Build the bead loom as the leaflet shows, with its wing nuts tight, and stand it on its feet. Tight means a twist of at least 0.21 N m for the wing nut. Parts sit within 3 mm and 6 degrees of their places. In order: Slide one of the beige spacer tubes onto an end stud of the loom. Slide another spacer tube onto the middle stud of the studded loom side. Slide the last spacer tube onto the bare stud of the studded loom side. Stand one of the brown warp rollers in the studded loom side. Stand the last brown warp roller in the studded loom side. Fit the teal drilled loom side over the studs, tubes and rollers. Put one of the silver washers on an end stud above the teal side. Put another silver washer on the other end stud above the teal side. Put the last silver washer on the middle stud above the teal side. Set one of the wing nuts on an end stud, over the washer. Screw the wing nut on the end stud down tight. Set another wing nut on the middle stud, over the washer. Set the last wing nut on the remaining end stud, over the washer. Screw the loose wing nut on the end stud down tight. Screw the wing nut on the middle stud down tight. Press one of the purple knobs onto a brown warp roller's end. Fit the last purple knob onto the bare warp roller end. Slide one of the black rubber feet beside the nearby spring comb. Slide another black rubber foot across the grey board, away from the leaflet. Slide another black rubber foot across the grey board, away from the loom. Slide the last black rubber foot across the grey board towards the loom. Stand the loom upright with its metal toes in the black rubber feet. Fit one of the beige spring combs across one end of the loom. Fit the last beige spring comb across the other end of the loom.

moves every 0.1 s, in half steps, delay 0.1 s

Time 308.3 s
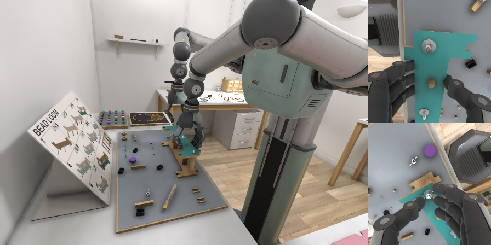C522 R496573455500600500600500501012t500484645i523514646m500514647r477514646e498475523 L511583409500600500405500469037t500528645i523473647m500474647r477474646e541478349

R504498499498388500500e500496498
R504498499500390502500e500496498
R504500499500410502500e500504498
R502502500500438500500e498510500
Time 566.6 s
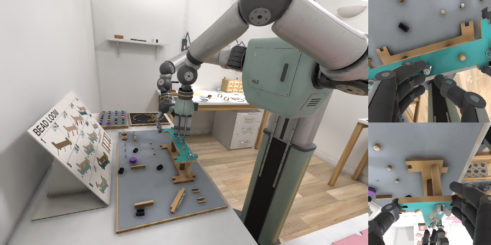C522 R490583447521581446593500536074t500448645i523539647m500540646r477544647e513496546 L505574418499600501485499599013t500516645i523486647m500486647r477486647e541467361

L504498499498388500500
L502498500500388500500
L502498500500388500500e494528491
L504500499500388500500e498508500
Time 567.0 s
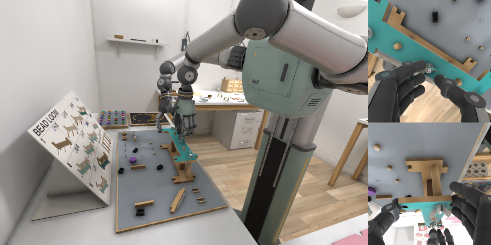C522 R490583447521581446593500536074t500448645i523539647m500540646r477544647e513496546 L505574418500600500417500555013t500516645i523486647m500486647r477486647e539474358

L504500499500386500500e498504502
L502498500500388500500e499500504
L502498500500390500500e498504502
L502498500500388500500e499500504
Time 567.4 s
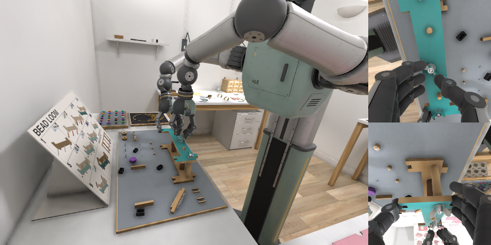C522 R490583447521581446593500536074t500448645i523539647m500540646r477543647e513496546 L505574418500600499401500484013t500516645i523486647m500486647r477486647e539474358

L502500500500392500500e498510500
L502502500500412500500e495526495
L503506497500438500500e493532495
L503512497500466500500
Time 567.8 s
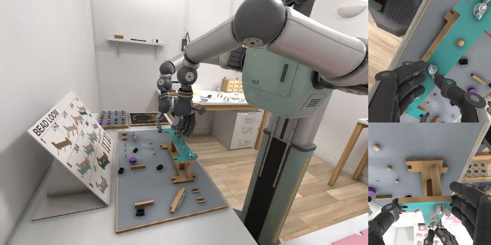C522 R490583447521581446593500536074t500448645i523539647m500540646r477543647e513496546 L505574418500600500436500423013t500516645i523486647m500486647r477486647e539477357

L504518499
L504520499
L502516500500504502500
L502508500500524502500
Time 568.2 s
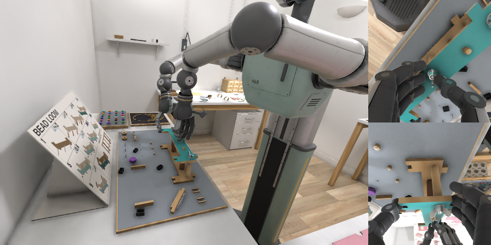C522 R490583447521581446593500536074t500448645i523539647m500540646r477543647e513496546 L505578418500600499443500418013t500516645i523486647m500486647r477486647e538481357

L504504501500548500500
L504502501500576500500
L502500500500596500500
L502500500500606500500e504468518
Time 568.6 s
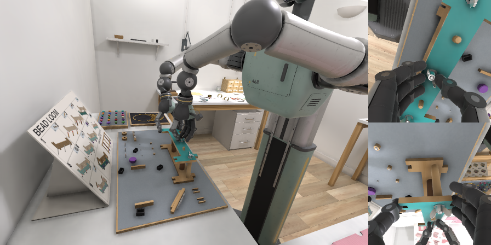C522 R490583447521581446593500536074t500448645i523539647m500540646r477544647e513496546 L505579418500600499409499458013t500517645i523486647m500486647r477486647e538478358

L502500502500608500500
L504498501500608500500
L504498499500608500500
L504498499500608500500
